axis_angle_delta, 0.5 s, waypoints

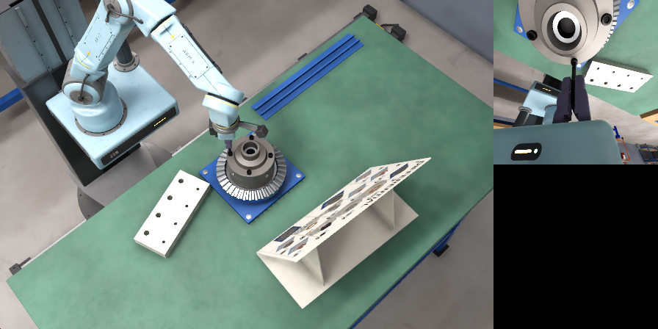R 523 157 186, 0 0 -100, 74 -68 0, 5. Base. Camera 1176 -290 1453, -39 30 -87, 66 75 -4

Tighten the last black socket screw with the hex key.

position: -0.2 -0.1 -0.2; rotation: 0.01 -0.01 -1.00 39.0; gripper: 0.0
base: 0.0 0.0 0.0
